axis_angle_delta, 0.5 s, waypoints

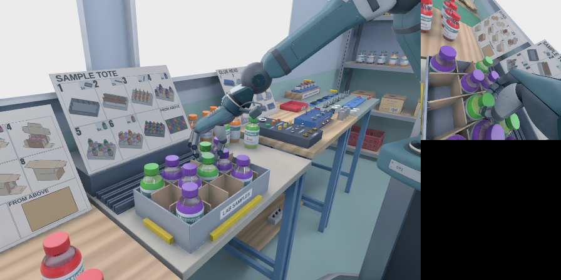R 610 -268 114, 0 0 -100, 89 -46 0, 28, tips 15 24 124, 22 68 126, 4 67 125. Base. Camera 888 293 412, -42 -83 -37, -90 44 3

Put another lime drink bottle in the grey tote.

position: 0.0 0.1 -0.7; rotation: 0.51 -0.66 0.55 0.1; gripper: 1.3; thumb: 0.3 2.1 -0.6; index: -0.1 -1.5 -0.4; middle: 0.1 -0.6 -0.2
base: 0.0 0.0 0.0
